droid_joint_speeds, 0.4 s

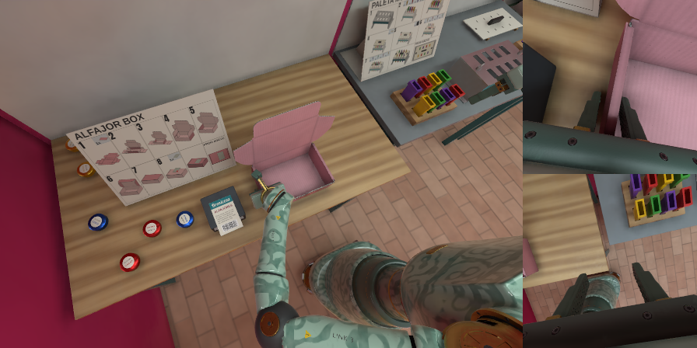R joints 84 52 -57 114 135 -139 110, 463 -259 1141, 21 0 -98, 0 -100 0, 66. L joints 43 55 -60 91 59 -60 57, 533 361 825, 48 0 -88, 0 -100 0, 28. Torso joints 369. Base. Camera 313 484 1636, 32 -17 -93, -39 -92 3

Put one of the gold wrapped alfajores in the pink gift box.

[0.00, 0.00, 0.00, 0.00, 0.00, 0.00, 0.00, 0.40, 0.09, 0.32, 0.09, 0.55, 0.28, -0.39, 0.25, 0.75, 0.000, 0.000, 0.000, 0.000]
